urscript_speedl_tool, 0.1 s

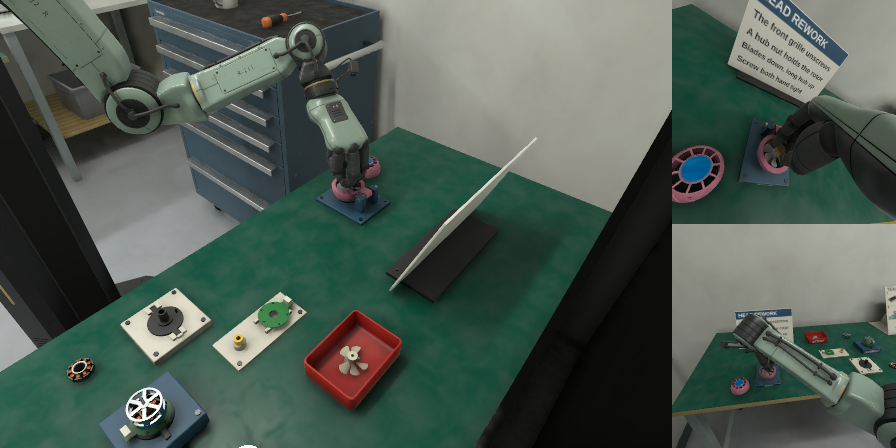R 27 508 734, 0 100 0, 49 0 -87, 0, tips 10 50 146, 32 69 150, 7 66 148, -13 51 69. Base. Camera 569, 0 66 75, 100 -1 0

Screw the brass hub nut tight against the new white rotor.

speedl(in_tool([0.004, 0.001, -0.002, 0.00, 0.00, 0.00]), a=5)
rq_move(104)
set_thumb([0.030, -0.103, -0.013])
set_index([-0.005, 0.077, -0.010])
set_middle([0.001, 0.074, -0.003])
set_ring([0.000, -0.004, 0.021])
set_base([0.000, 0.000, 0.00])
